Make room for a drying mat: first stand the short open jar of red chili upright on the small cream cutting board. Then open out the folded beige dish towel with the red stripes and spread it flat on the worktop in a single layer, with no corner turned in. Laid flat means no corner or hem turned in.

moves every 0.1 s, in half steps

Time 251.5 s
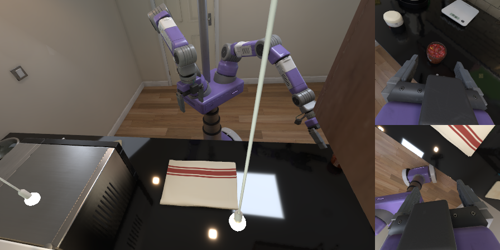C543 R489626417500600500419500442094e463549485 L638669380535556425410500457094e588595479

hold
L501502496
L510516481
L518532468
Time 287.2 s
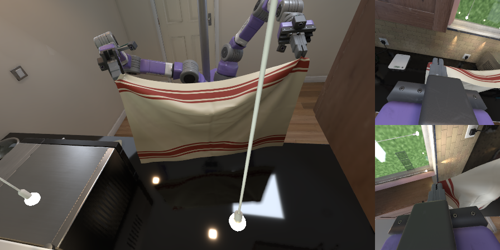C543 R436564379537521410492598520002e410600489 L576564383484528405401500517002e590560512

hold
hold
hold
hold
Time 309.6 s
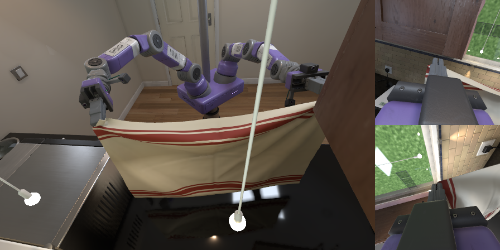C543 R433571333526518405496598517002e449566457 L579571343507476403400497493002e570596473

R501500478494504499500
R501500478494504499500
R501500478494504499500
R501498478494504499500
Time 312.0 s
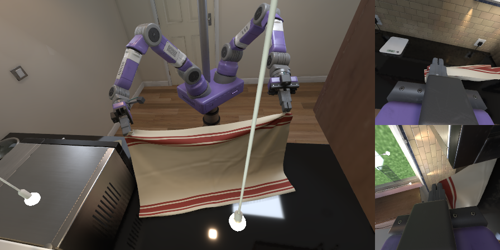C543 R428616368533519408493598518002e447560470 L575614379487538408401501514002e588566503

R491572576504488500500 L491574576530506496500
R491574576502488500500 L491574574526504497500
R491574574500488500500e459528507 L491576572524502497500
R491574574500486500500 L489576572524500497500
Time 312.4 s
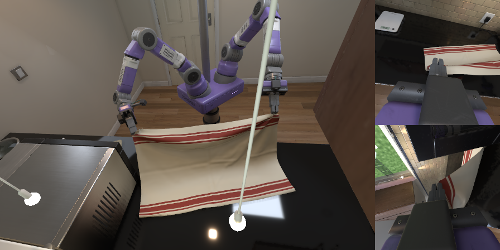C543 R427631385541521411491598519002e440564471 L573630395486556418401500517002e588561509

R489574574500486500500 L491578572524500495500
R491574574500488500500 L491576572522500495500
R491572574502488500500 L491576572522500497500
R493572573502488500500 L491576570522500497500
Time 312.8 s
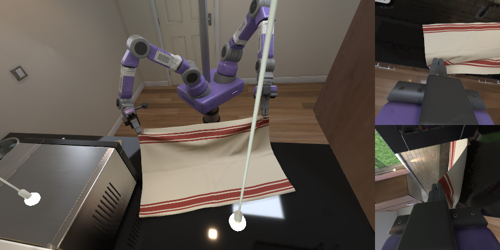C543 R424648401549521415490598518002e430573473 L571647412488569429401500517002e584559511

R491572572500490500500e460548501 L492578567522500495500
R492572567500492500500 L492580562522500495500
R494572563500494500500 L493582557522500497500
R494572563500496500500e463554507 L495582557522500497500
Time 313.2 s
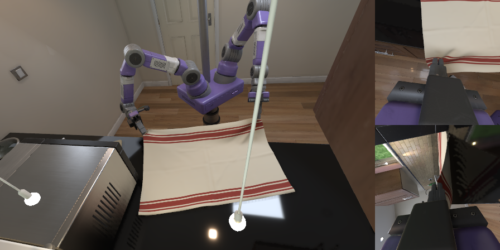C543 R423662415554521418489598517002e421584474 L569663424490579439401500517002e580560507

R492570564500496500500e468556500 L493578555522500497500
R493560553 L492566547518500498500
R495546543502496500500 L495550537514500496500
R497526527 L497530525508500497500
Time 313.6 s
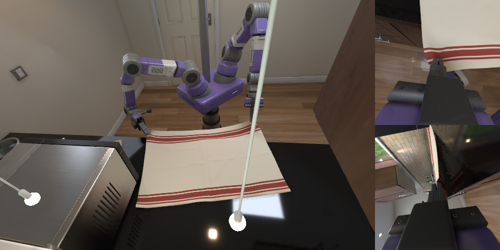C543 R421677429556520420488598517002e415595476 L567680436492587452401500517002e577563500

R500512512 L500514512504500500500
R500504504
hold
hold
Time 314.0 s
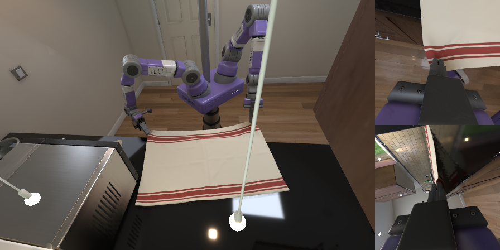C543 R421678430557521420488598517002e414596476 L567681437492588453401500517002e576563499

hold
hold
R500500516
R498502534
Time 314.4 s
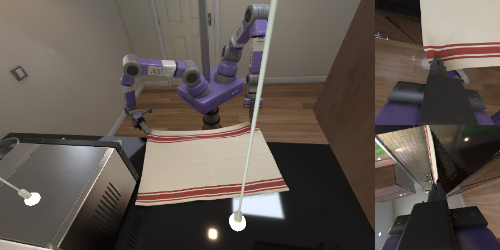C543 R421678432557521420488598517002e414596477 L567681437492588453401500517002e576563499

R497502543e495504509
R499502538e498506498
R501502522e500504496
hold
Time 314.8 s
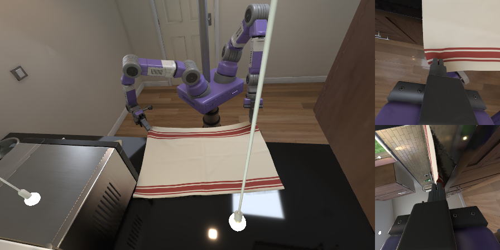C543 R421679439556521420488598517002e413597477 L567681437492588453401500517002e576563499

hold
hold
hold
R500500500500500500528
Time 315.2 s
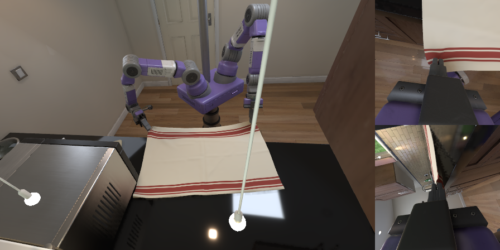C543 R421679439557521420488598517002e413597477 L567681437492588453401500517002e576563499

hold
hold
hold
hold
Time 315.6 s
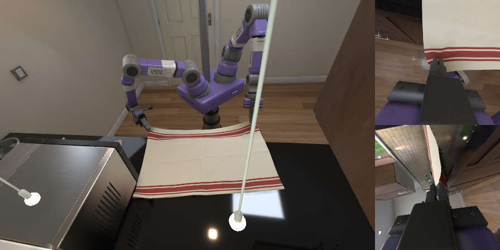C543 R421679439557521420488598517017e413597477 L567681437492588453401500517002e576563499

hold
hold
hold
R498500500
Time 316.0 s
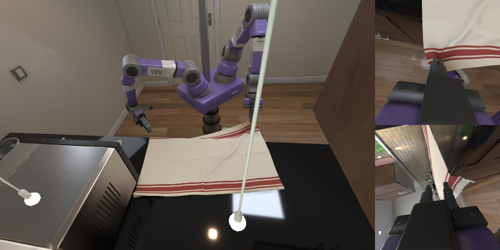C543 R421679439557521420488598517030e413597477 L567681437492588453401500517002e576563499

R495496507
R492490513500500502507
R492472513501498508500
R495456509502494514519
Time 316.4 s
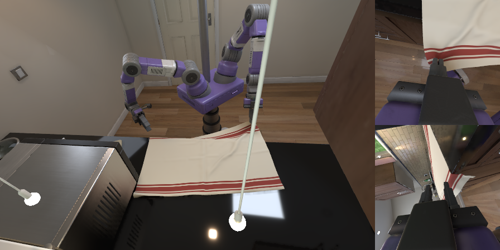C543 R420676441556523421486597518037e415594478 L567681437492588453401500517002e576563499

R502442500503492524500
R508438487504490530507
R522454465504488532500
R533476443504488532505
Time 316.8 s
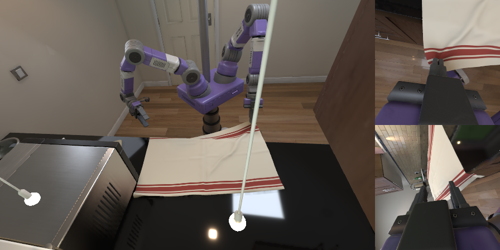C543 R422664438556537426464592518056e425577476 L567681438492588453401500517002e576563499

R539492429504488532500
R545500424504490532506 L500500500
R545500424504490532500
R545500424504488532506
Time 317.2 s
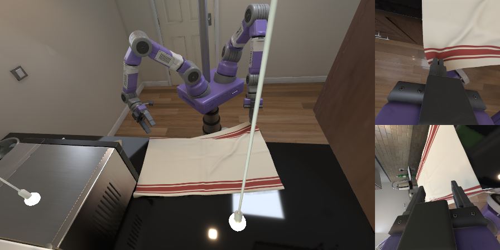C543 R431663422551552431442580517067e437567471 L567681437492588453401500517002e576563499

R545502422506488533500
R545502422506490533505
R543502422504490532500
R543504424504490532503
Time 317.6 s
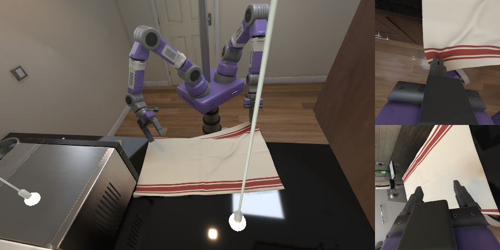C543 R441664404542566438423562514078e446562468 L567681437492588453401500517002e576563499

R543510422504490532500
R543518422504490534503
R543524422504490534500
R543528422504490532500
